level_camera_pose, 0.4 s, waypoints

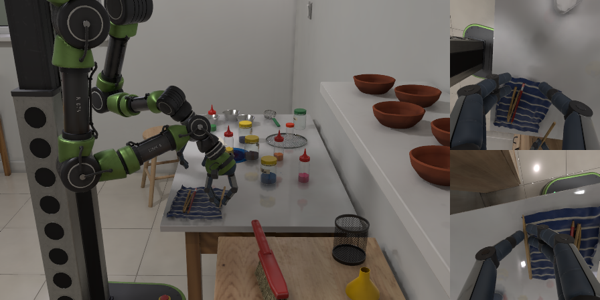R -18 669 1268, 0 100 -3, -99 0 13, 2, tips 0 -9 146, 12 10 147, -12 11 147. L -110 641 1489, 0 100 0, 100 0 9, 44, tips 0 31 145, 12 -30 146, -12 -30 146. Base. Camera 728, 0 37 93, 100 1 0
R495667567500600497401500513002t500500500i500500500m500500500 L473660622500600500600500509044t500500500i500500500m500500500 B500500500

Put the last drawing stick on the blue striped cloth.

R478669577500600496401500512000t500506498i500494498m500495498
